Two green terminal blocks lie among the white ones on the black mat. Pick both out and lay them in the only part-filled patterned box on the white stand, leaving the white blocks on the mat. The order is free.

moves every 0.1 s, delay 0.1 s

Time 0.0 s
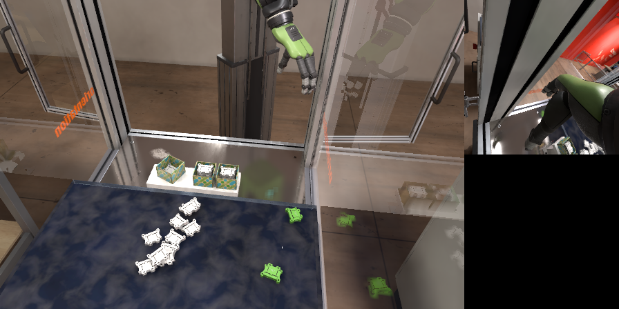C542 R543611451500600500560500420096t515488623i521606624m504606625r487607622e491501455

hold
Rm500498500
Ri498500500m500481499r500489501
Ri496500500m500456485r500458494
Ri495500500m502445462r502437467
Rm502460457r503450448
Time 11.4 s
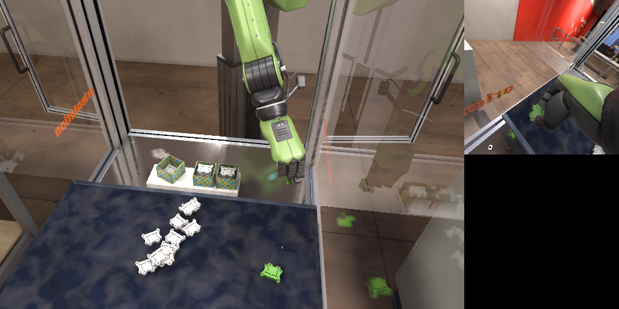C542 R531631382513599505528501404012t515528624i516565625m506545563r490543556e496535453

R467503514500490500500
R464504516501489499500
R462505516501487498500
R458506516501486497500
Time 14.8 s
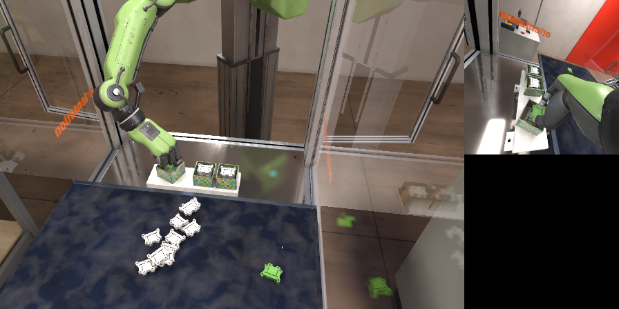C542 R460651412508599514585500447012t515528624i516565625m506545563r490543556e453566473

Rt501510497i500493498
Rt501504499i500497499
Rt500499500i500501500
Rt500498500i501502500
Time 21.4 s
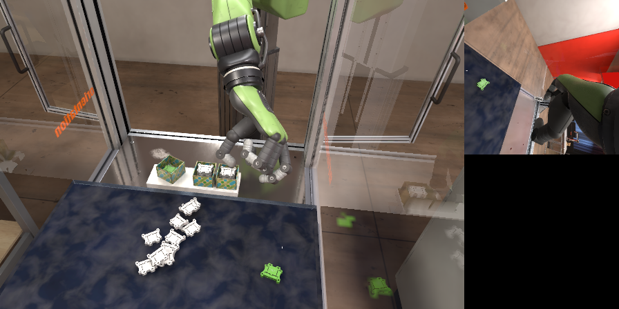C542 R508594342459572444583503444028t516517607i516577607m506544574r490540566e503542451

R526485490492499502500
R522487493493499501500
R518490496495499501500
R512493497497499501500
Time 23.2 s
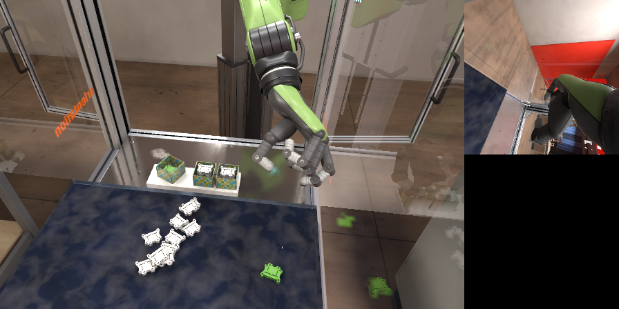C542 R520594338459564435584499446028t516517607i516577607m506544574r490540566e510548451

R500527500e500524500
R500527500e500524500
R500524500e500523500
R500522500e500522500
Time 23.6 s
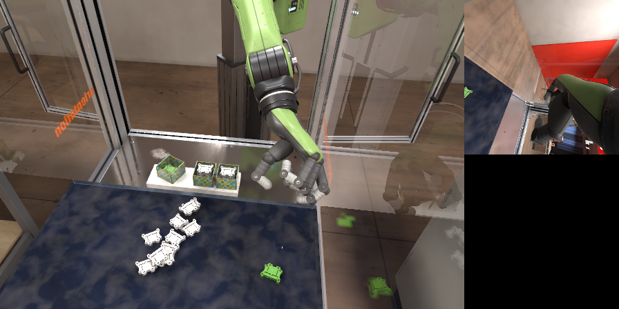C542 R520605338459564435584499445028t516517607i516577607m506544574r490540566e510558451

R500521500e500522500
R500522500e500522500
R501523500e500522500
R501524500e500522500
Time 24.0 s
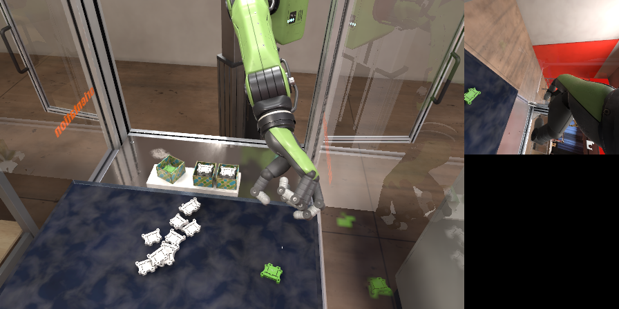C542 R520614338459564435584499445028t516517607i516577607m506544574r490540566e510567451

R500522500e500522500
R500522500e500522500
R500522500e500522500
R500522500e500522500
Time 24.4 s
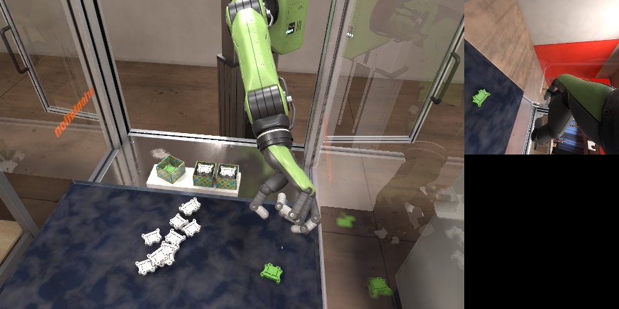C542 R520623338459564435584499445028t516517607i516577607m506544574r490540566e510577451

R500522500e500522500
R500522500e500522500
R500523500e500523500
R500523500e500523500
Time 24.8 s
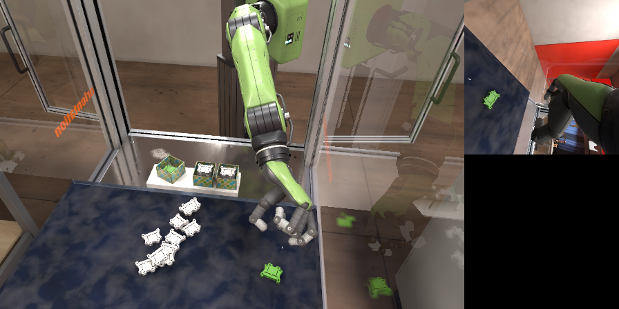C542 R520633338459564435584499445028t516517607i516577607m506544574r490540566e510586451

R500523500e500523500
R500523500e500523500
R500523500e500523500
R500523500e500523500
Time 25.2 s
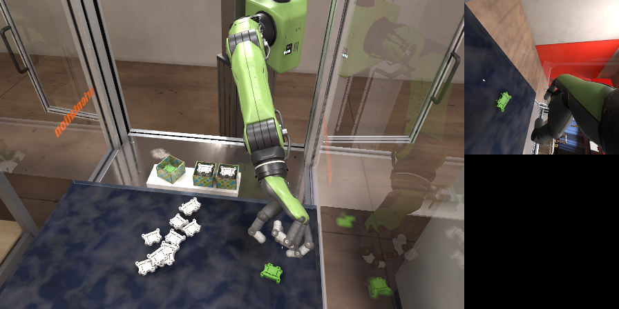C542 R520643338459564435584499445028t516517607i516577607m506544574r490540566e510596451

R500523500e500523500
R501523500e500523500
R501523500e500523500
R500520500e500522500
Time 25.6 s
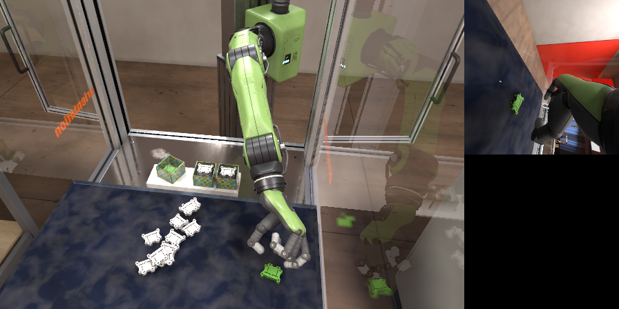C542 R520652338459564435584499445028t516517607i516577607m506544574r490540566e510606451

R500517500e499520501
R500511500e499515501
R500507501e500509500
hold
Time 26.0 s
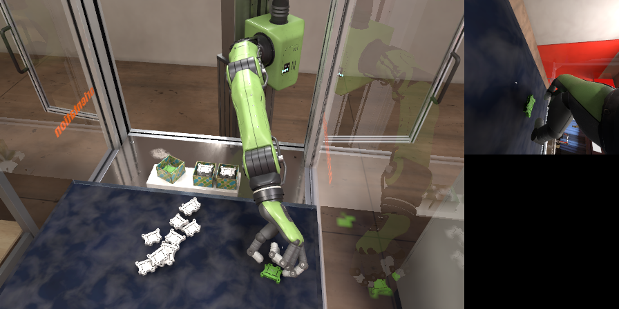C542 R520658337459564435584499446028t516517607i516577607m506544574r490540566e510612451

hold
hold
R501502501
R502504501
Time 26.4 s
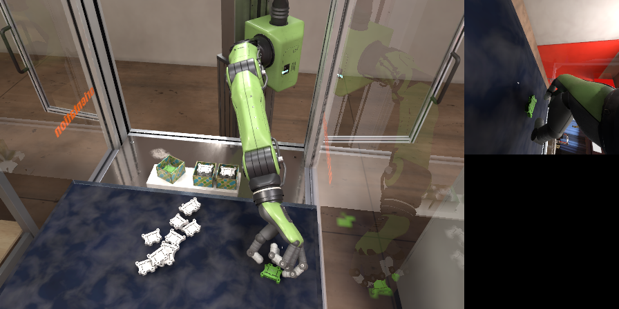C542 R520659338459564435584498446028t516517607i516577607m506544574r490540566e510612451

R503505502
R503507502500499501500
R502507502
R501507502
